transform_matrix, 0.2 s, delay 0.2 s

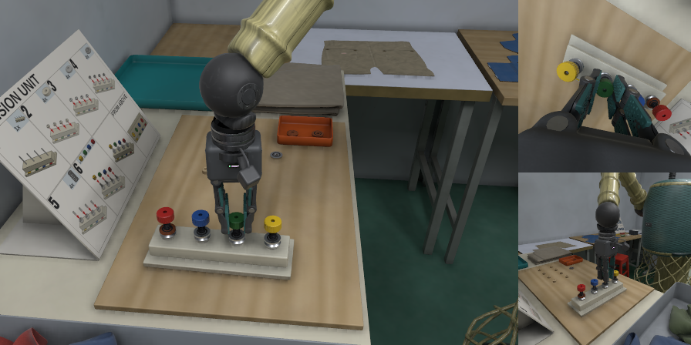R 678 315 906, 0 1 -100, 88 48 0, 23. Base. Camera 374 843 1426, 36 -73 -58, -90 -44 0
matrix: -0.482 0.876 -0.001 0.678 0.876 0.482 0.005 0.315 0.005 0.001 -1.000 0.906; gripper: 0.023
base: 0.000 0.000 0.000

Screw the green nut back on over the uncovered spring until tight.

matrix: -0.409 0.913 -0.001 0.678 0.913 0.409 0.005 0.315 0.006 0.001 -1.000 0.906; gripper: 0.018
